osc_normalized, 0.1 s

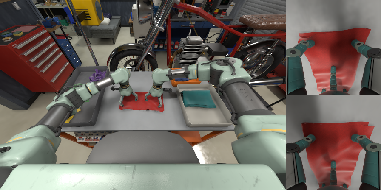R 513 -90 895, 0 0 -100, -84 55 1, 105, tips 0 -61 147, 53 29 146, -52 30 146. L 520 114 895, -1 0 -100, 89 45 -1, 106, tips 0 60 147, 53 -32 146, -52 -30 146. Base. Head 0 52. Camera 102 0 1488, 61 0 -79, 0 -100 0

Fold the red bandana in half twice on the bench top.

[-0.038, 0.005, 0.001, -0.006, 0.001, -0.096, -0.48, 0.000, 0.000, 0.000, 0.000, 0.000, 0.000, 0.000, 0.000, 0.000, 0.034, -0.008, 0.000, 0.001, 0.003, -0.097, -0.46, 0.000, 0.000, 0.000, 0.000, 0.000, 0.000, 0.000, 0.000, 0.000, 0.000, 0.000, 0.000, 0.000, 0.000]
